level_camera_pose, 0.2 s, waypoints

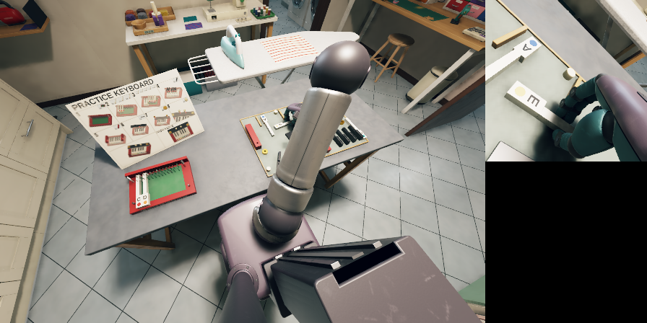R 248 639 612, -2 100 4, -48 -4 88, 14, tips 15 31 124, 24 60 125, 6 60 125, -10 40 66, -21 39 60. Base. Head -20 60. Camera 666, 0 87 50, 100 0 0
R562660403498600504452496588014t500500500i500500500m500500500r500500500l500500500 B500500500 E500500

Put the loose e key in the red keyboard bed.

R562660404498600504452496588009t500503500i500498500m500498500r499500500l500500499
